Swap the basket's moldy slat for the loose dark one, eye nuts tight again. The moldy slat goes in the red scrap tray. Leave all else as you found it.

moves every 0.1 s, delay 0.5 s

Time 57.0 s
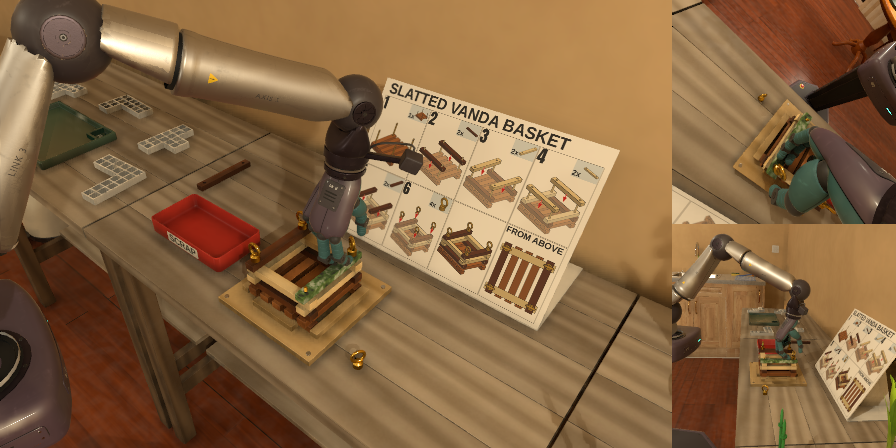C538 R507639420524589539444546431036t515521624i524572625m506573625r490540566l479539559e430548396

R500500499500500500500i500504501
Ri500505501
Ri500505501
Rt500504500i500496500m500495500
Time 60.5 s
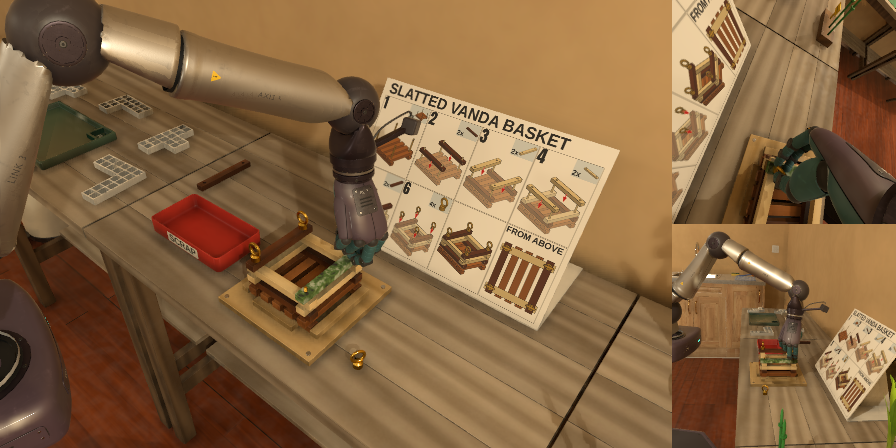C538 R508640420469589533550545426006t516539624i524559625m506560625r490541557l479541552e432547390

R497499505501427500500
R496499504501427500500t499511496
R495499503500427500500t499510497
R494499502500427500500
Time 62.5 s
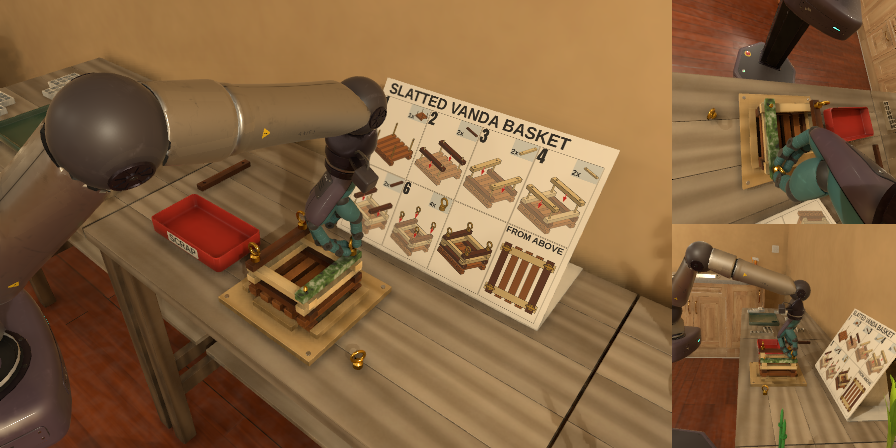C538 R507639420542589517413545481005t516540624i524559625m506560624r490543556l478542551e452556357

hold
hold
R499499499
hold
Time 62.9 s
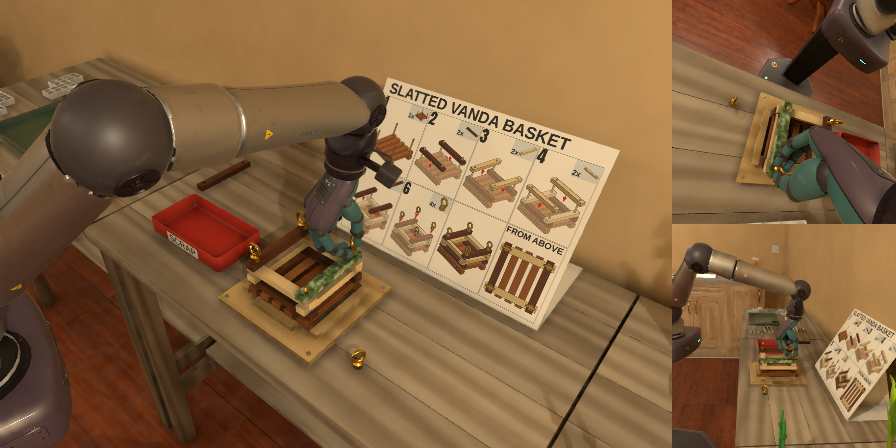C538 R507639420538589525419545462005t516540624i524559625m506560624r490543556l478542551e453557357

hold
Rt498507498i499497499m500497499
R499499499500503499500t501500500i500500501m500499500
R499498500500511499500t500498500i500502500m500502500
R498497501500522499500t500496500i500504500m500505500
R498496503500540500500t499487500i500511499m500512500r500499502l500499501
R498496504500557500500t499484500i500512500r500496503l500500503e494494506
R499496505500568500500t499488500i500508500r500499505l500499504e493493507
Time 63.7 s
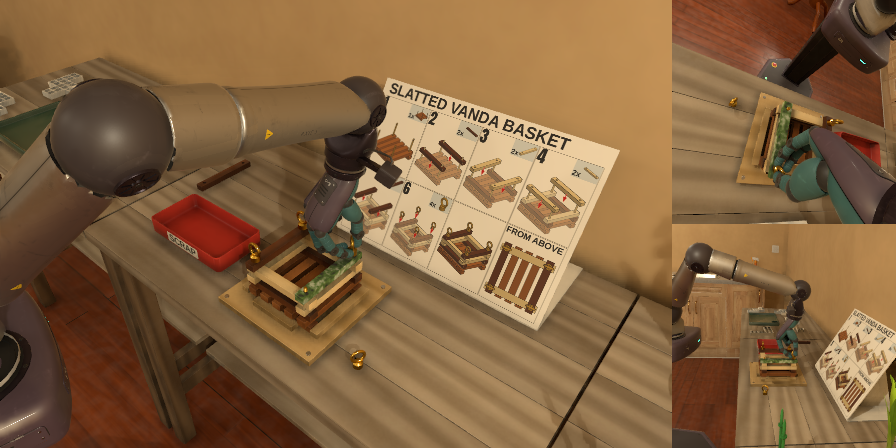C538 R507640419538589525419545462005t516539624i524559625m506560624r490543556l478542551e453557357

R500498505500572500500r500499504l501497504
R501499505501573500500r500501505l501498505
R502499505501573500500
R503499504501573500500r500500503
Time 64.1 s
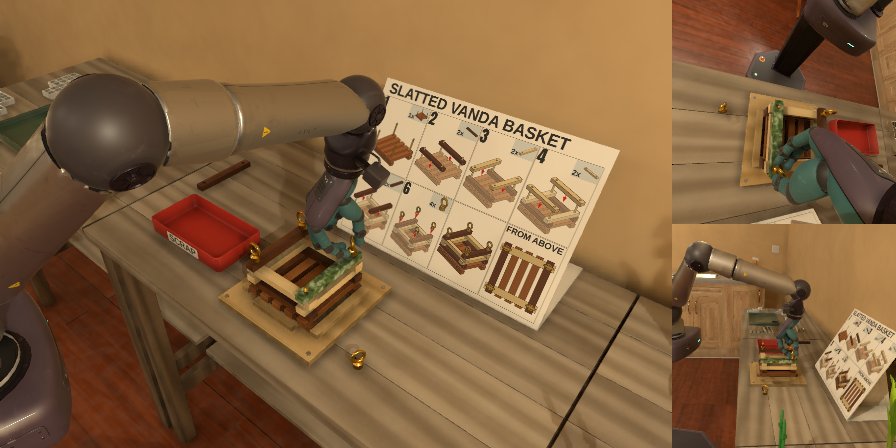C538 R507639419542589518414545475013t516535624i524562625m506564624r490543556l478542551e452556358

R504499503500573500500l500500501
R505499502500573500500r500500502
R505499500500573499500r500499501
R505499499500573499500
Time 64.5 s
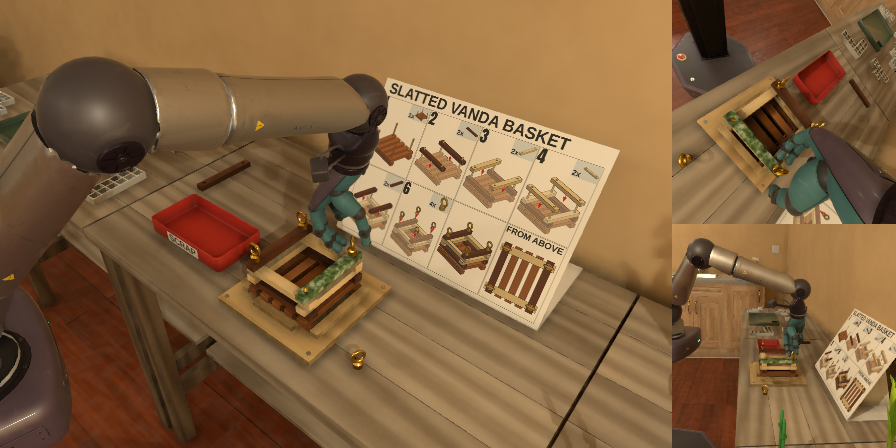C538 R507638420540589478427545551036t515521624i524572625m506572625r490541562l478539557e449553361

R505499498501573499500
R505499497501573499500
R504499496500573499500
R503499495500573500500
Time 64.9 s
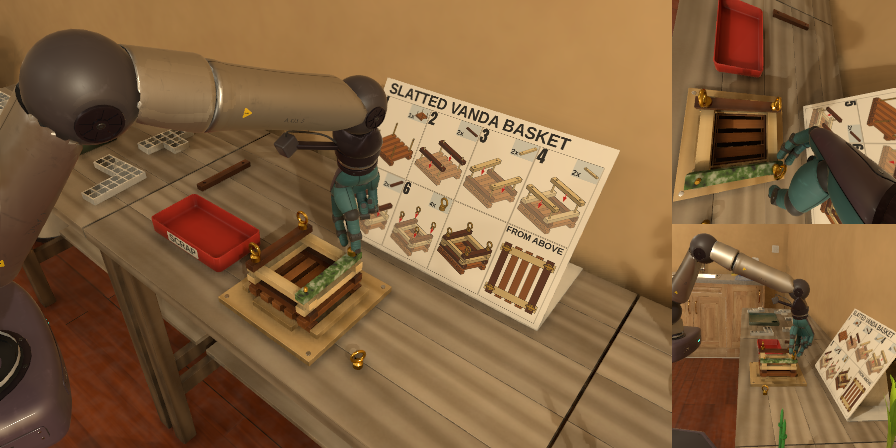C538 R507638420514589456482546587037t515521624i524572625m506573625r490541565l478539559e445549366

R502499494500573500500
R501499493500574500500e490500520
R500499493500574500500e491501519
R498499493499573500500e492502519
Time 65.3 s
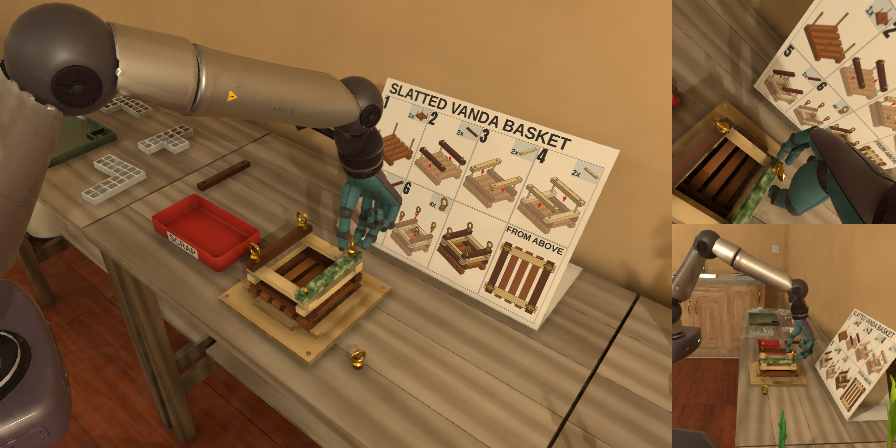C538 R508638420476589461555546570037t515521624i524572625m506573625r490540566l478539559e439546374

R497499494499573500500e493503519
R496500495499573500500
R495500496500573500500
R495500496500573500500
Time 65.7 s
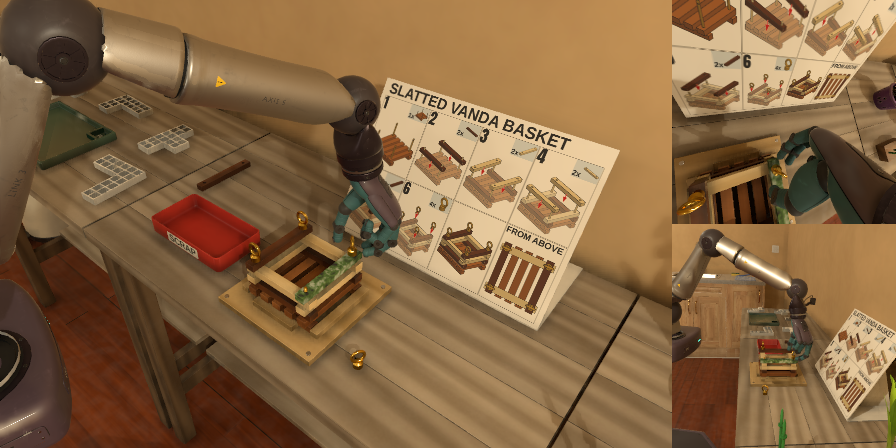C538 R508638420454589498589546493037t515521624i524572625m506573625r490540566l478539559e434545382

R494500497500573500500
R494500499500573501500
R493501500500573501500
R494502501500573501500
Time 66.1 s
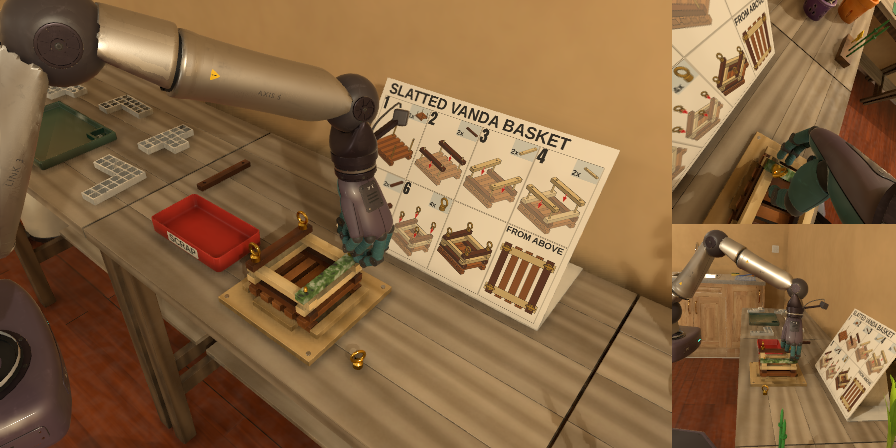C538 R508638419469589534552546428037t515521624i524572625m506573625r490540566l478539559e432545388

R495502502500570501500
R496501502500549500500
R498500500500526500500
R499500499500509500500m501500501
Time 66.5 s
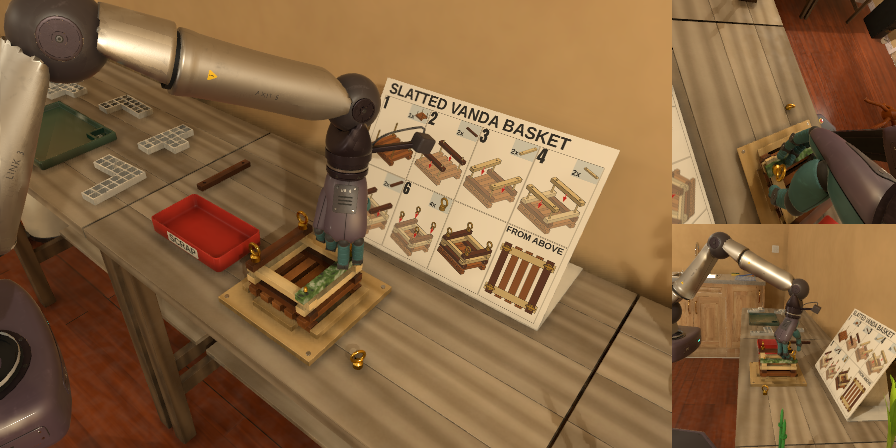C538 R507638419501589546488546412037t515521624i524572625m506573625r490540566l478539559e430547393

hold
Ri499501501
hold
hold
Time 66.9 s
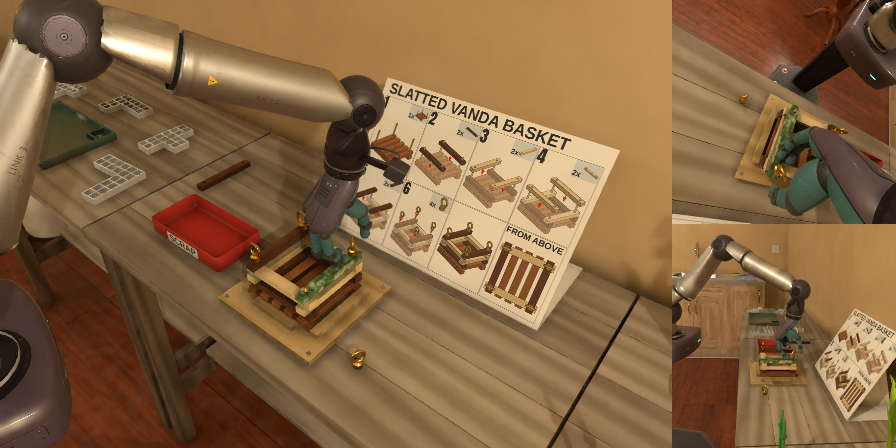C538 R507639420536589528423546455036t515521624i524572625m506573625r490540566l478539559e429549398

Rt500504500i500495500m500494500
hold
Rt500504500i501494500m500494500
Rt500504500i500495500m500494500
Ri500495500m500494500
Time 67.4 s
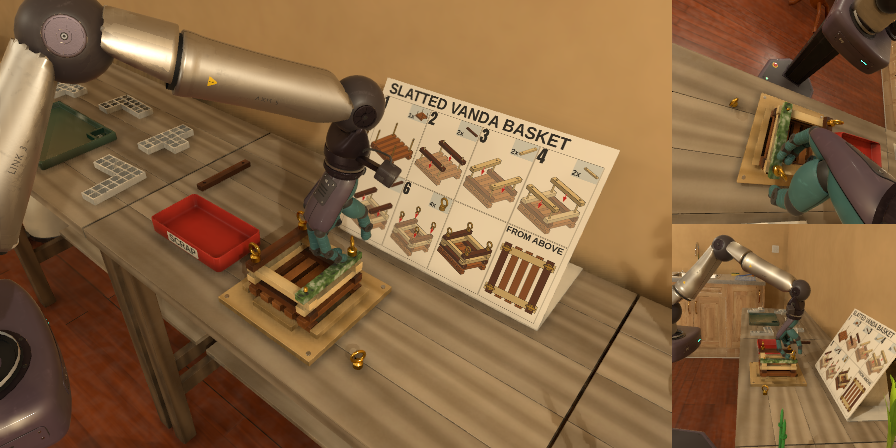C538 R507639419538589525420545462036t515521624i523571625m507573626r490540566l478539559e429549398

Rt500504501i500494500m500494500
Rt500504500i500494500m500494500
Rt500505500i500494500m500499499
Rt500506500i500499500
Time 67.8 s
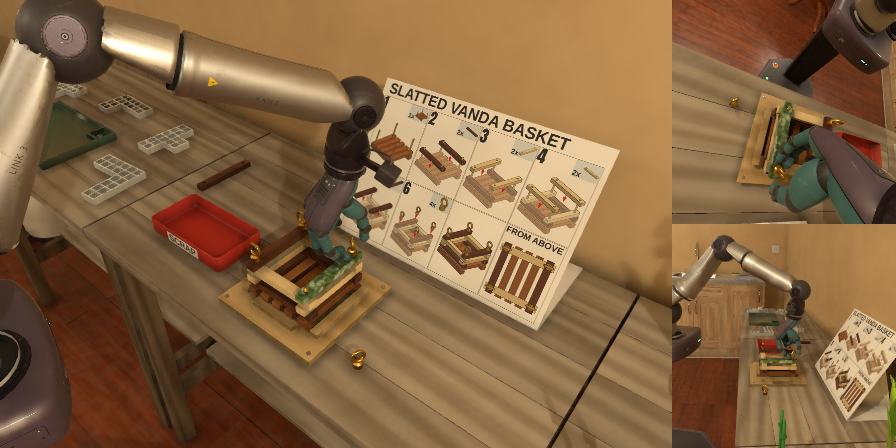C538 R507639419538589525420545461025t515525624i524565626m507566626r490540566l478539559e429549398

Ri500500499
Rt500505500
Rt499506500
Rt499506500
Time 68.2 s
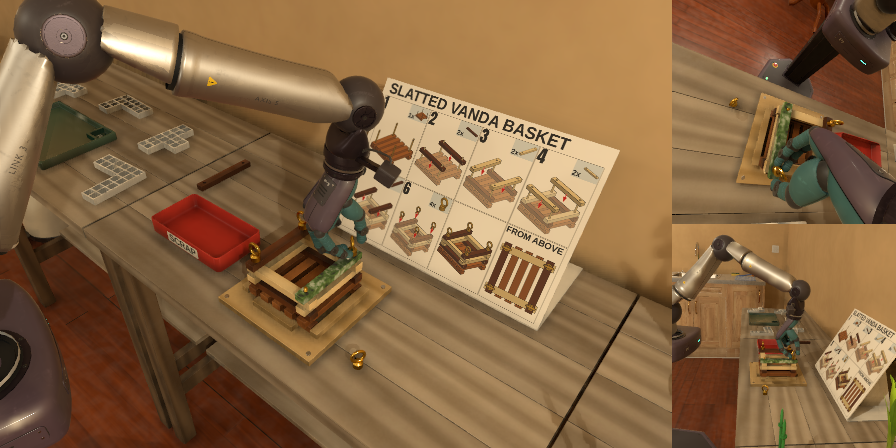C538 R507639419538589525420545461015t515530625i524559626m507560627r490540566l478539559e429549398

Rt500504498i499497499m499498499
R499500499t501510496i499493498m499494498r500501498l501500499
Rt501514494i498491497m499492497r500500497l501500497
R499499499500498500500t501510496i499493498m500494498r500500497
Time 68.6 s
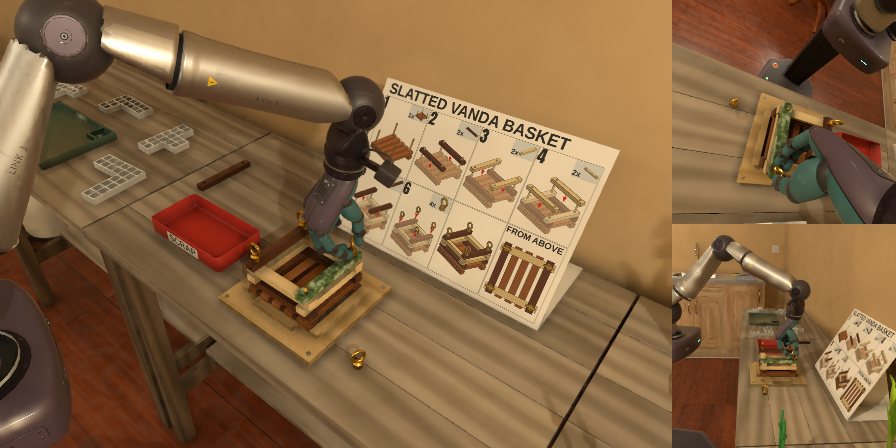C538 R507639419538589525420545461010t516536625i524560626m507561625r490540566l478539559e429549398

R500499499500488500500t500511496m500494498r500500497l501500497
R501499498500475500500t500513495i499493497m500494497r500500497
R502499497500457499500t500514495i498491497m500493497r500500497l500500498
R503499496501442499500r500500497l500500498
R504499497501432499500t499514495l500501498
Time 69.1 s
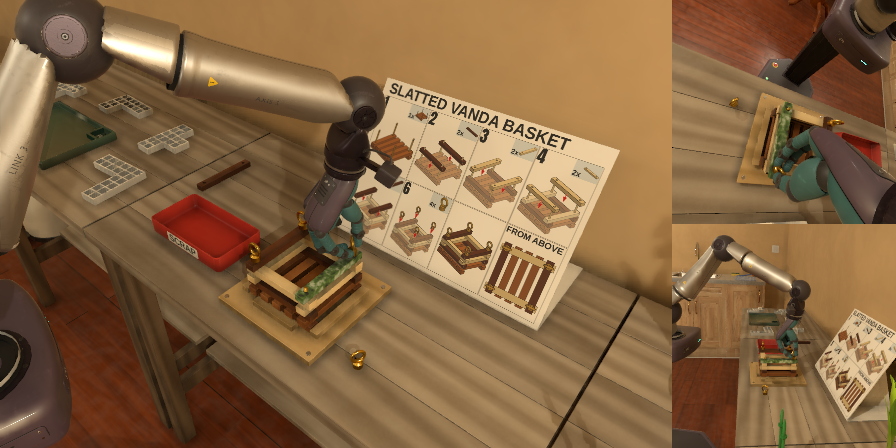C538 R507639419538589525420545461006t516539624i524559625m506560625r490540564l479539558e429549398

R505498498500428499500r500501498l500501498
R506499500500427499500t498512496i498493498m500494498
R506499501500427499500t498514495i498492497m500493497r500501498l500501499e505495483
R505499502500427499500i498491497r499501499l500501499
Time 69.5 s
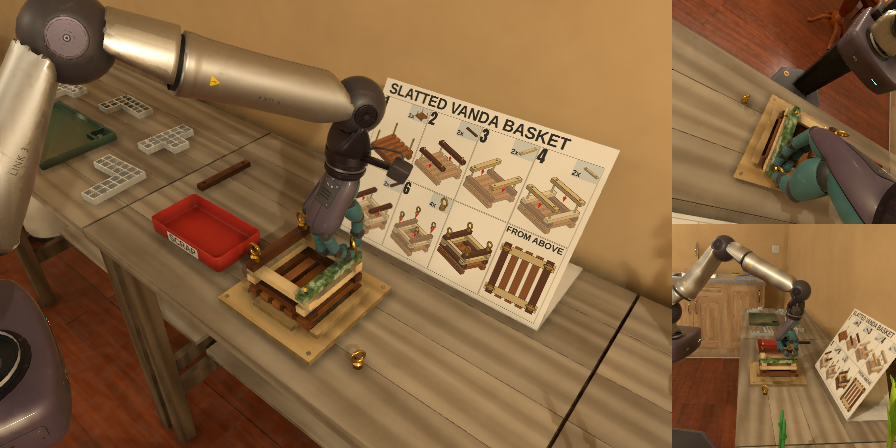C538 R507640419530589533432545442005t517539624i524558625m506560625r490540560l479539555e430549397

R504499503501427500500t498511496i499492497m500494497
R503499504501427500500t498513495m500493497r500502499l500501499
R502499504501427500500t498514495
R501498504501427499500t498512495m500494497
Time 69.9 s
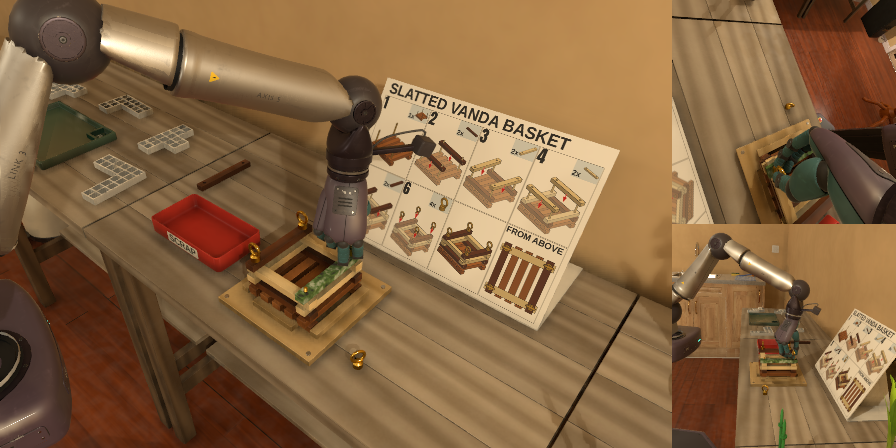C538 R507639419501589546486545412005t517539624i524558625m506560625r490540558l479540552e431547393

R500498505501427499500t498511496i498494498m501494498
R499498505501427500500t497509497m501495498
R498498504501427500500
R496499504501427500500i499494498
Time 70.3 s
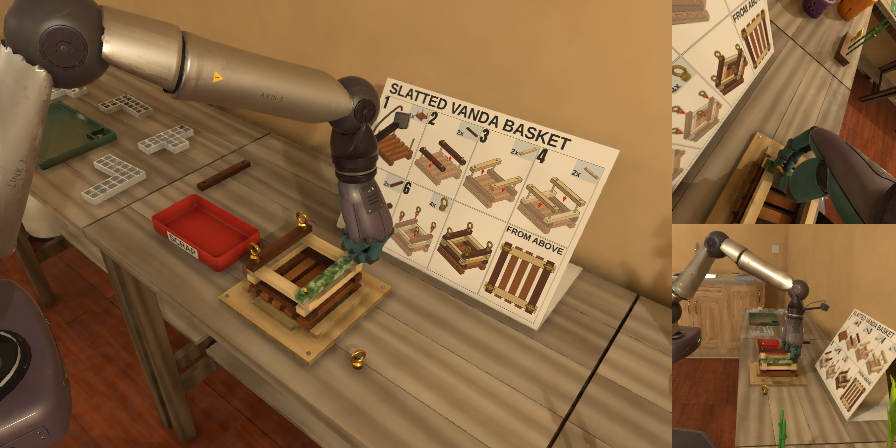C538 R508639420462589526565546439005t516539624i524558625m506560625r490542556l478542551e433546387

R495499503501427500500t498512496
R494499502501427501500t498514495i499493497m500494497
R494499501500427501500t498513495e520510474
R494499500500427501500t498515494i498492497m500492497
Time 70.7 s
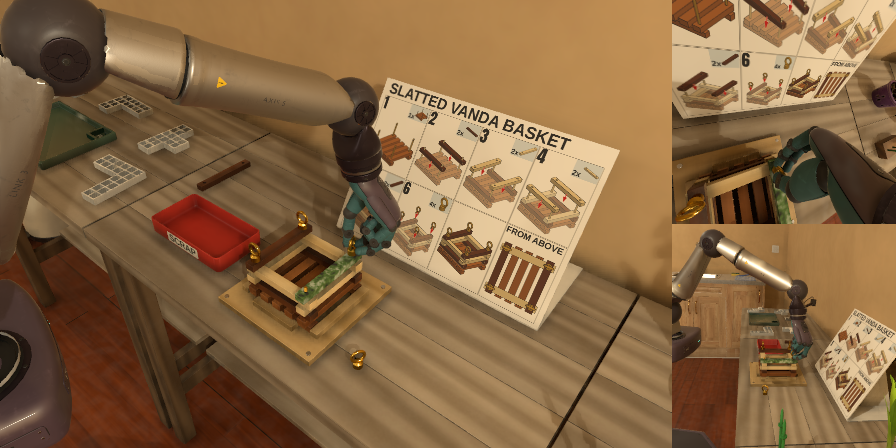C538 R508639420455589493589545501006t516539624i524558625m506560625r490543556l478542551e435545380

R494498498500427500500
R494499497500427501500t498514495
R494499496500427501500
R495499495499427501500
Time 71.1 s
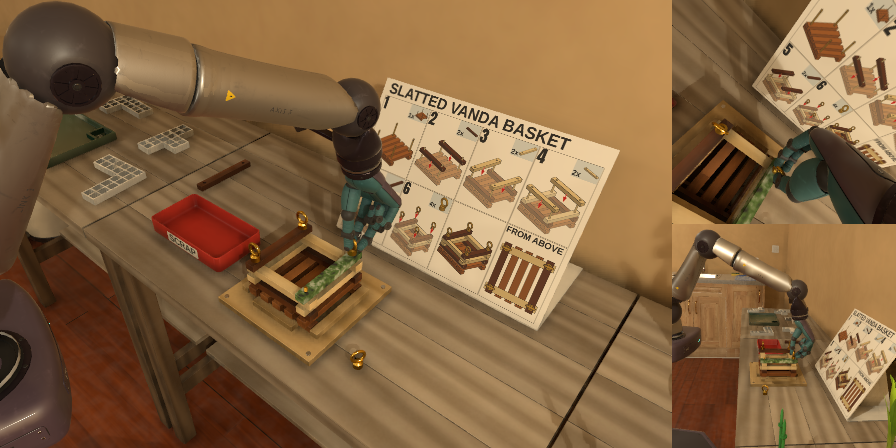C538 R508639421480589459549545574006t516538624i524558625m506560625r490543556l478542551e440546373

R496499494499427500500
R498499494499427500500
R499499493499427500500
R501499493499427500500
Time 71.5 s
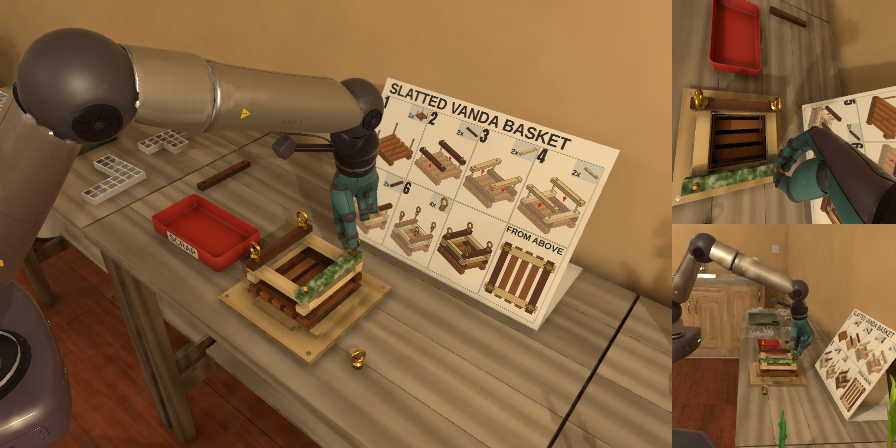C538 R507639420519589459476545586005t516539624i523558625m507560625r490543556l478542551e446550364

R502500494499431499500
R501500496499451499500
R501500498499474499500
hold
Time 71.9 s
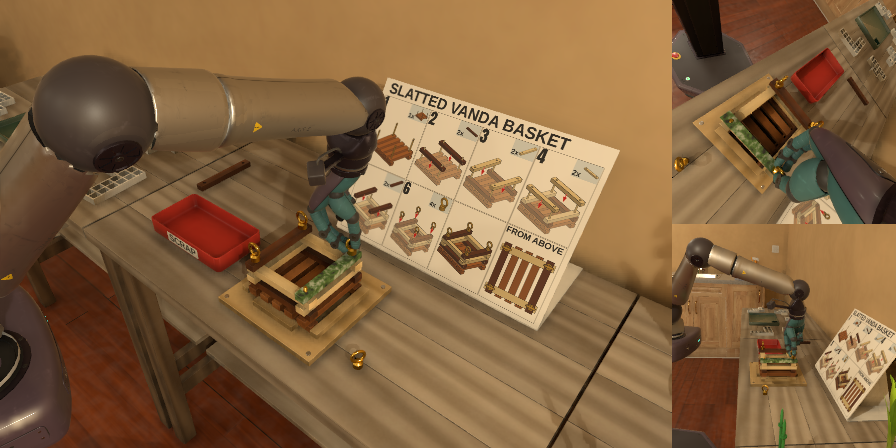C538 R507639420542589483423545545006t516538624i523558625m507560625r490543556l478542551e450554359

hold
hold
hold
Rt498507498i500496499m500496499
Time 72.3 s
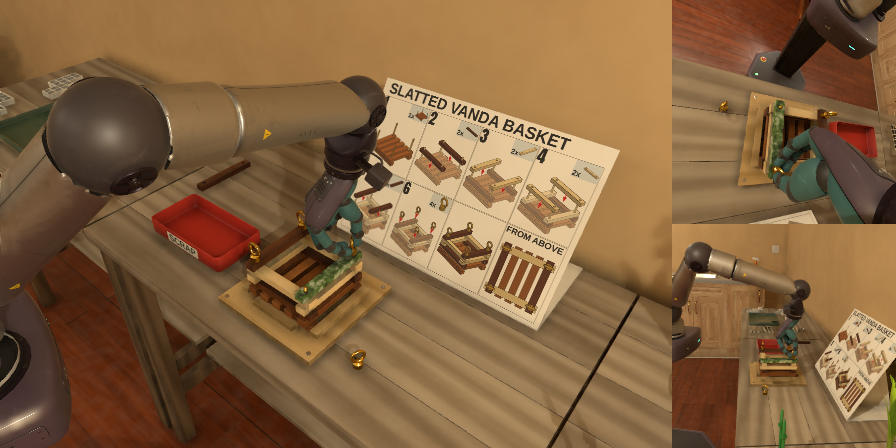C538 R507639420540589523416545469006t516538624i523558625m507560625r490543556l478542551e453557356

R499499500500503499500t499500500i500499500m500499500
R499498500500511499500t500498500i500502500m500502500
R498497501500522499500t500496500i499504500m500504500e498498501
R498496503500541499500t500488500i500511500m500511500r500499502l500499501
R498496504500557500500t500485500i500515500m500512500r500497503l501497503
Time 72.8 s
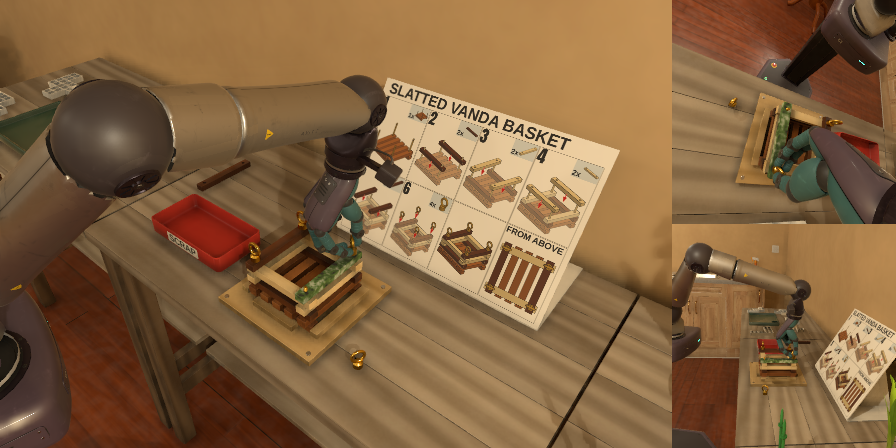C538 R507639419537589525419545462006t516538624i523558625m507560625r490543556l478542551e453557356

R499497505500568500500i500509500m500507500r500498506l500499504
R500498506500571500500t499495500i500503500r500499504l500499503
R501499505500573500500l500499505
R502499505501573500500r500500502
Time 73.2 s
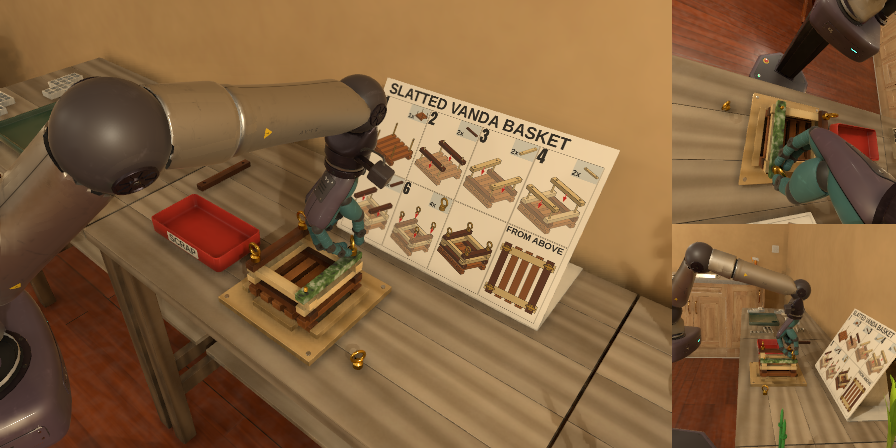C538 R507639420542589518414545475013t516535624i523562625m507563625r490543556l478542551e453557357

R503499503501573500500l501500504
R504499503501573499500r500500502
R504499502500573500500r500500502
R505499501500573500500r500500502
